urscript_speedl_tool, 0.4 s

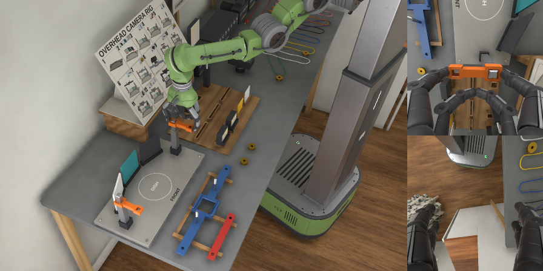R 720 941 1588, 0 100 0, -84 0 55, 126, tips 18 -74 147, 18 74 147, -18 74 147, -18 -74 147. L -62 965 960, 0 100 0, -91 0 42, 77, tips 18 46 146, 18 -47 147, -18 -4 141, -18 7 141. Base. Camera 1133, 0 73 68, 100 0 0

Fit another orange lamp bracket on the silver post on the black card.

speedl(in_tool([0.000, 0.000, 0.000, 0.00, 0.00, 0.00]), a=5) # right
rq_move(0) # right
set_thumb([0.000, 0.000, 0.000]) # right
set_index([0.000, 0.000, 0.000]) # right
set_middle([0.000, 0.000, 0.000]) # right
set_ring([0.000, 0.000, 0.000]) # right
speedl(in_tool([0.002, 0.000, 0.024, 0.00, 0.00, 0.00]), a=5) # left
rq_move(129) # left
set_thumb([0.000, 0.000, 0.000]) # left
set_index([0.000, 0.000, 0.000]) # left
set_middle([0.000, 0.000, 0.000]) # left
set_ring([0.000, 0.000, 0.000]) # left
set_base([0.000, 0.000, 0.000])
